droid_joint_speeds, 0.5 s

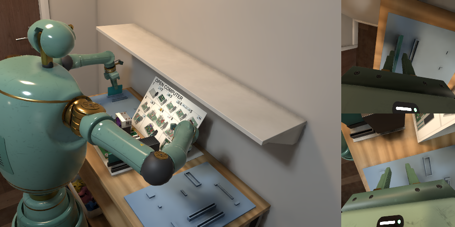R joints 87 95 -91 121 123 -77 -31, 362 -387 142, 9 33 -94, 96 -27 0, 39. L joints 81 27 -67 33 95 -84 16, 690 356 76, 23 -5 -97, -21 -98 0, 22. Torso joints 298. Base. Camera -404 -942 964, 68 51 -53, 66 -75 11

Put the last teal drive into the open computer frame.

[0.00, 0.00, 0.00, 0.00, 0.00, 0.00, 0.00, 0.64, 0.01, -0.04, 0.01, -0.09, 0.00, 0.01, -0.06, 0.92, 0.000, 0.000, 0.000, 0.000]
